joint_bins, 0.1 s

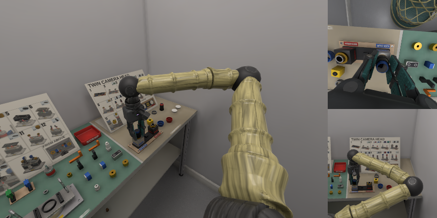R joints 129 63 64 128 -70 -88 -117, 548 -269 85, -1 0 -100, 4 100 0, 32. Torso joints 422. Base. Head -41 31. Camera 118 -60 492, 64 -57 -51, -66 -75 0

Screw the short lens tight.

130 128 126 128 128 129 168 67 128 128 128 128 128 128
